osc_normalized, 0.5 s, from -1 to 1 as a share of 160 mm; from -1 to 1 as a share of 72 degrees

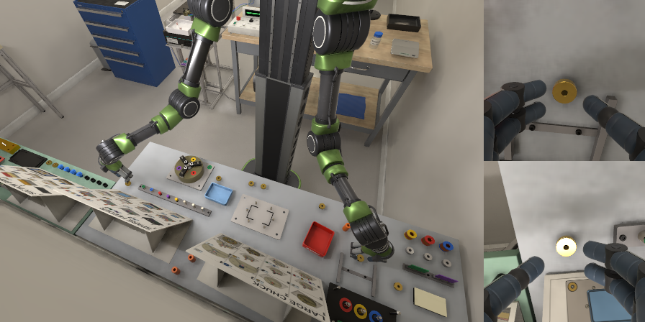R 611 -459 917, 0 0 -100, -14 99 0, 36, tips 0 -27 145, 12 26 146, -12 26 146. L 415 589 890, 0 0 -100, -17 99 0, 34, tips 0 26 145, 12 -25 146, -12 -24 147. Base. Camera 798 337 1808, -48 -32 -81, -50 86 -4

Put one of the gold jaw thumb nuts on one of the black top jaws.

[0.000, 0.000, 0.000, 0.000, 0.000, 0.000, 0.43, 0.000, 0.000, 0.000, 0.000, 0.000, 0.000, 0.000, 0.000, 0.000, 0.003, 0.004, -0.077, 0.000, 0.000, 0.000, 0.46, 0.000, 0.000, 0.000, 0.000, 0.000, 0.000, 0.000, 0.000, 0.000, 0.000, 0.000, 0.000]
